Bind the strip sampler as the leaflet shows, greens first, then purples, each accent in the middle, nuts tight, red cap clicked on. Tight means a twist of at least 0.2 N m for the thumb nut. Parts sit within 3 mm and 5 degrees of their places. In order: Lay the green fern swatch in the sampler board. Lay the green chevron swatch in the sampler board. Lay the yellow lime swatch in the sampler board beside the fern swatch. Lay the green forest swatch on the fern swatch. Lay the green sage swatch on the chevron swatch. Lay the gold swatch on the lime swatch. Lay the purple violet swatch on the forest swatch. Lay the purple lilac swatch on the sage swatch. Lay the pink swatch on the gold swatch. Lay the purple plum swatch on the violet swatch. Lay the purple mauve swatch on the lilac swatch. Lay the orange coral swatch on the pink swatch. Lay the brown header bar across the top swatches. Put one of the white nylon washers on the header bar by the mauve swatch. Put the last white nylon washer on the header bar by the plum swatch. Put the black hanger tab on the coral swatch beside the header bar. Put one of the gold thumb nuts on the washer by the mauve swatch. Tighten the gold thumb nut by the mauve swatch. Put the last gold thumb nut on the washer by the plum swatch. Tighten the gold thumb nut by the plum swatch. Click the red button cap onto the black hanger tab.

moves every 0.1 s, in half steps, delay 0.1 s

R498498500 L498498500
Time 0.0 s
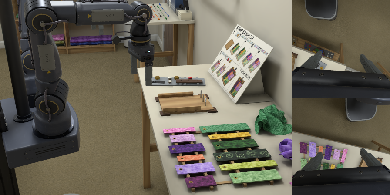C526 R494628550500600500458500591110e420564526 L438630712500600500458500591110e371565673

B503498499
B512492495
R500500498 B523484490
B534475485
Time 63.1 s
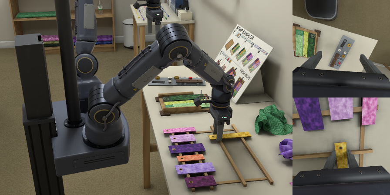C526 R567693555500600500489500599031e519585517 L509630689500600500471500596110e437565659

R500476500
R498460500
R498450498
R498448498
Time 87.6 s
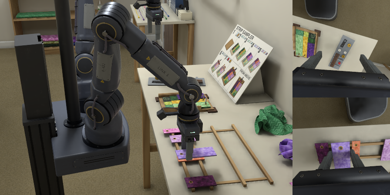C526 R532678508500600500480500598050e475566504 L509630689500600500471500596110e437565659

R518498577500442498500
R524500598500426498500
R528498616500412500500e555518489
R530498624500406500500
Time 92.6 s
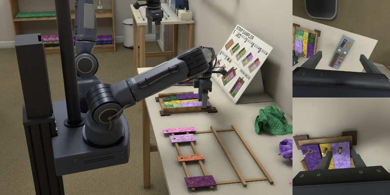C526 R562691623500600500511500401056e539614550 L509630689500600500471500596110e437565659

R498464498
R498440498500502500500
R493428493500510500485
R481438472500540500500e487462471
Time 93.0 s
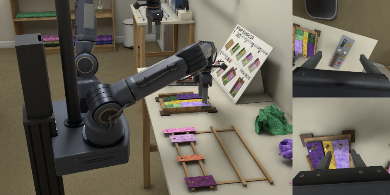C526 R561679622500600500506500400056e537608549 L509630689500600500471500596110e437565659

R467458451500574500500
R455482436500598500500
R453496434500606500500
R453506432500606502500
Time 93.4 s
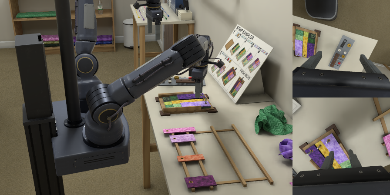C526 R554676612501600500450500413041e532597539 L509630689500600500471500596110e437565659

R453508432500610502500
R453506432500608500500e461452456
R451506432500608500500e458454458
R451506432500608500500
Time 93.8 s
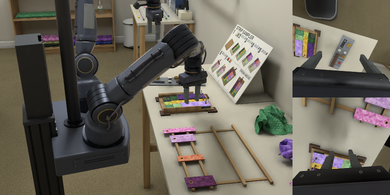C526 R544677598501600500404501473041e523587529 L509630689500600500471500596110e437565659

R453506432500608502500
R453506432500610502500
R453506432500608502500
R451506434500608500500
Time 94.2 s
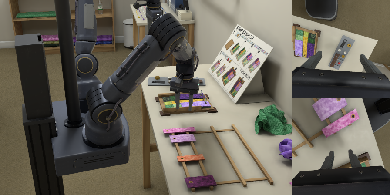C526 R534679583500600500416500555041e512577523 L509630689500600500471500596110e437565659

R451506434500608500500
R456504438500600500500
R460506446500588502500
R468516457500572500500
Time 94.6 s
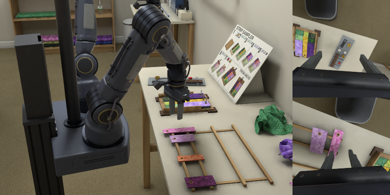C526 R526680572500600500463500593041e500570519 L509630689500600500471500596110e437565659

R477528466500554500500
R488532481500528500500
R493528493500512502500e520510504
R496514498e516508502
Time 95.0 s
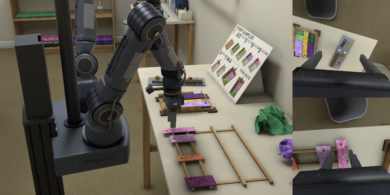C526 R523687568500600500488500599041e500571519 L509630689500600500471500596110e437565659

R498504498e508502499
hold
hold
hold
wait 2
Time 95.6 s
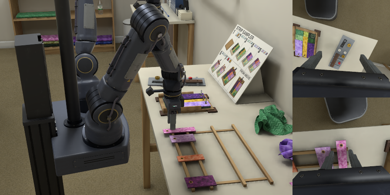C526 R523687568500600500488500599041e501571519 L509630689500600500471500596110e437565659

R498500500
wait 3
R500512500
R500526502
R500532502
R500524500
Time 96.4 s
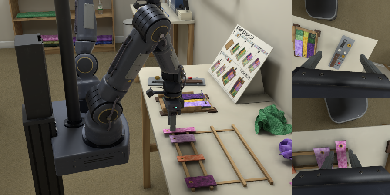C526 R523691568500600500488500599041e505573521 L509630689500600500471500596110e437565659

R498514498
hold
hold
R498498500500500498485
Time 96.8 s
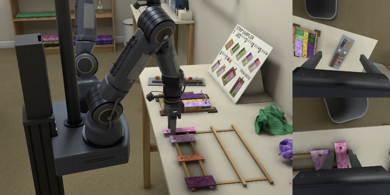C526 R523693568500600500488500599041e506573522 L509630689500600500471500596110e437565659

hold
hold
hold
hold
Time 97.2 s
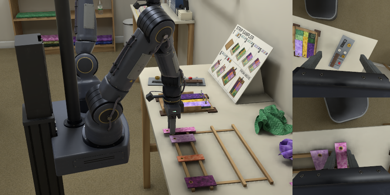C526 R523693568500600500488500599031e506573523 L509630689500600500471500596110e437565659

hold
R500498498
R500488498
R498476498
R498460500
R498450498
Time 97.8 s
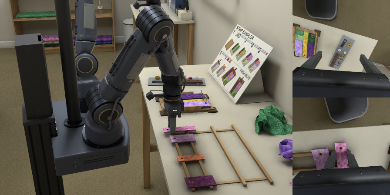C526 R523690568500600500488500599031e502571520 L509630689500600500471500596110e437565659

R500450498
R498456498
R500466500
R498476500
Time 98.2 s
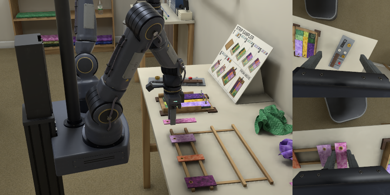C526 R523681568500600500488500599031e496569517 L509630689500600500471500596110e437565659

R498488498
hold
hold
hold
